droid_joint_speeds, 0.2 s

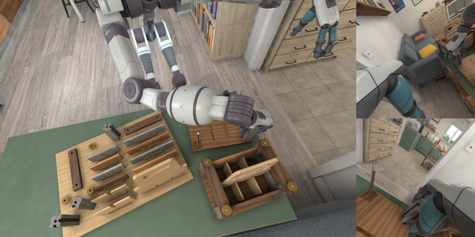R joints 105 1 -51 62 71 -79 -34, 868 204 839, 0 0 -100, 16 99 0, 48, tips 22 23 153, 34 92 155, 10 91 155. L joints 83 72 -13 110 71 -94 24, 679 499 1046, 0 1 -100, -100 -1 0, 119, tips 21 14 152, 30 -130 154, 6 -130 154. Torso joints 280. Camera 1088 -155 1523, -49 11 -86, 34 94 -7

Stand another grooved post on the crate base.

[0.03, 0.00, 0.01, 0.01, 0.01, -0.03, 0.02, 0.57, 0.000, 0.006, 0.000, 0.000, -0.008, 0.000, -0.005, -0.002, 0.000, 0.00, 0.00, 0.00, 0.00, 0.00, 0.00, 0.00, 0.00, 0.000, 0.000, 0.000, 0.000, 0.000, 0.000, 0.000, 0.000, 0.000, 0.000]
